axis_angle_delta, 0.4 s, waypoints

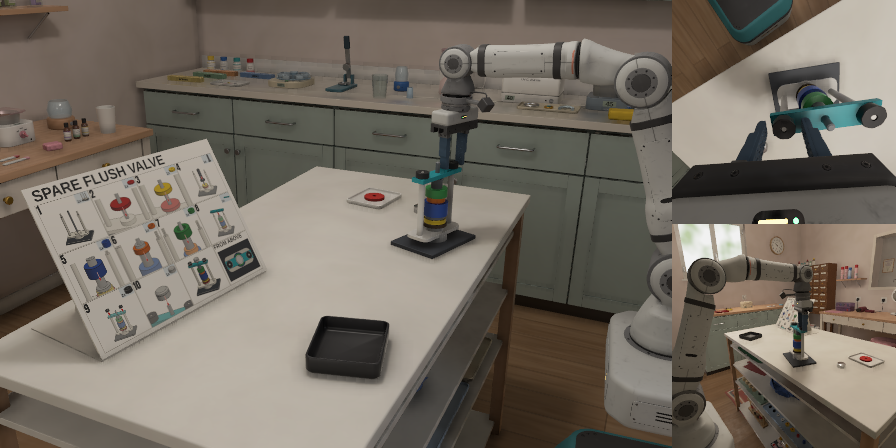R 554 -61 184, 0 0 -100, 45 89 0, 45. Base. Camera 261 1426 597, 34 -87 -35, -93 -36 0

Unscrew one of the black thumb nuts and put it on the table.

position: 0.1 0.0 0.0; rotation: 0.00 0.00 -1.00 25.9
base: 0.0 0.0 0.0
